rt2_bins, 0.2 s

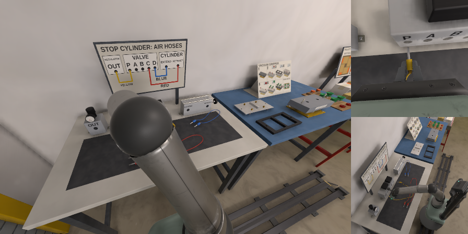R 585 204 908, 43 0 -90, 0 -100 0, 14. Base. Head -18 39. Camera 14 123 1398, 74 -25 -63, -32 -95 0

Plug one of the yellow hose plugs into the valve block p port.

0 138 128 128 128 128 128 255 128 128 128 128 128
